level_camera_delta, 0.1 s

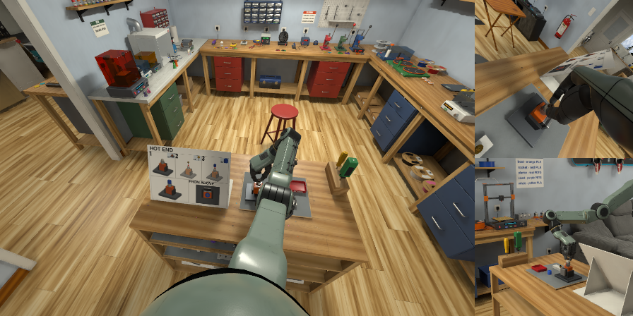R 108 727 575, 0 100 0, -98 0 -18, 2, tips 19 41 149, 22 70 149, 8 53 82, -13 50 72. Base. Camera 865, 0 71 70, 100 0 0

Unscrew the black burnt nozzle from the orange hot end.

R500500500500500500498t501511497i501492497m500500497r500501498
